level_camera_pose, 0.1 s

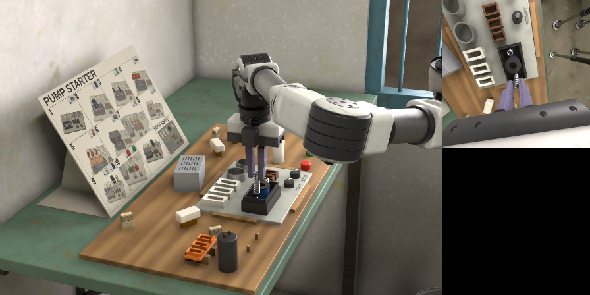R 56 679 1384, 1 100 0, 93 -1 -37, 12. Camera 791, -1 41 91, 100 3 0
R514670596501600500593499463012

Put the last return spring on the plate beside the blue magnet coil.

R514671596501600500593499463006
